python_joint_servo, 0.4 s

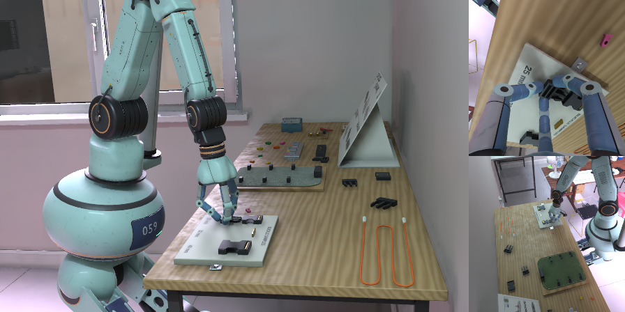R joints 13 10 139 20 16 -50, 305 -65 26, 11 3 -99, 95 31 11, 25, tips 0 -15 142, 22 7 144, -23 7 144. Torso joints 184. Base. Camera 961 -1192 482, -47 85 -23, 88 47 -5
arm.servo_j([0.231, 0.178, 2.421, 0.343, 0.279, -0.864])
arm.gripper.move(0.025)
arm.move_thumb(0.000, -0.015, 0.142)
arm.move_index(0.022, 0.007, 0.144)
arm.move_middle(-0.023, 0.007, 0.144)
torso.move(0.184)
base.move(0.000, 0.000, 0.000)

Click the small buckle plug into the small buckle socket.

arm.servo_j([0.220, 0.189, 2.404, 0.327, 0.283, -0.838])
arm.gripper.move(0.010)
arm.move_index(0.008, 0.005, 0.140)
arm.move_middle(-0.008, 0.005, 0.139)
